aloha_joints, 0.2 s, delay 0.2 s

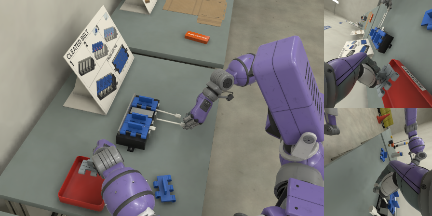R joints -42 98 69 129 -77 36 110, 461 -195 879, 57 6 -82, -11 99 0, 1, tips 15 35 124, 16 59 125, 7 44 65, -9 34 65. L joints 123 41 -84 80 100 -49 -60, 678 124 919, 50 5 -86, -10 99 0, 3, tips 15 -39 124, 23 -58 125, 6 -57 125, -10 -43 56. Torso joints 309. Base. Camera 322 687 1818, 19 -69 -70, -94 -33 7
[2.146, 0.718, -1.474, 1.392, 1.741, -0.862, -1.042, 0.03, 0.015, -0.039, 0.124, 0.023, -0.058, 0.125, 0.006, -0.057, 0.125, -0.010, -0.043, 0.056, -0.731, 1.708, 1.205, 2.253, -1.346, 0.626, 1.914, 0.01, 0.015, 0.035, 0.124, 0.016, 0.059, 0.125, 0.007, 0.044, 0.065, -0.009, 0.034, 0.065, 0.309, 0.000, 0.000, 0.000]

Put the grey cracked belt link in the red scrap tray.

[2.134, 0.725, -1.469, 1.357, 1.767, -0.866, -1.096, 0.00, 0.015, -0.051, 0.120, 0.022, -0.052, 0.123, 0.006, -0.050, 0.122, -0.010, -0.043, 0.056, -0.731, 1.708, 1.205, 2.253, -1.346, 0.626, 1.914, 0.00, 0.020, 0.070, 0.105, 0.023, 0.023, 0.105, 0.007, 0.044, 0.065, -0.009, 0.035, 0.065, 0.309, 0.000, 0.000, 0.000]
